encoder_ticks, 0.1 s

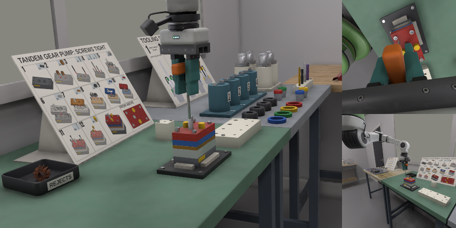R joints -25 107 109 115 -98 -66 39, 664 -186 1023, 0 0 -100, 81 -58 0, 21. Torso joints 478. Base. Camera 612 724 1169, 10 -97 -21, -99 -8 -6
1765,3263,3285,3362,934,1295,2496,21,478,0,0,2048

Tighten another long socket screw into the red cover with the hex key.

1774,3283,3303,3353,917,1316,2166,0,477,0,0,2048
